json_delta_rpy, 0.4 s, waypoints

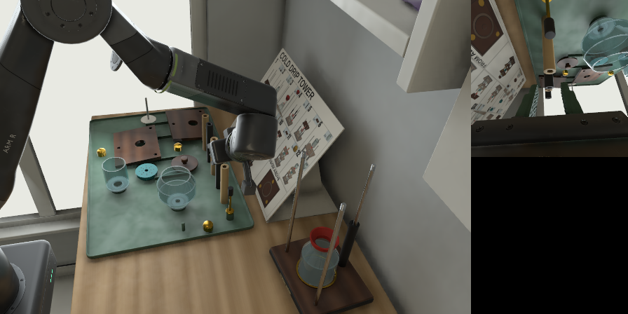R 573 215 157, -9 71 -70, -99 -13 0, 36. Base. Camera 416 -498 734, 19 76 -62, 97 -22 3

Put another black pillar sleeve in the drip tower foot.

{"arm": {"position": {"x": -4.7, "y": 53.0, "z": -50.1}, "rotation": {"roll": 0.5, "pitch": 0.2, "yaw": -0.5}}, "base": {"forward": -0.1, "left": 0.0, "turn_left": 0.0}}
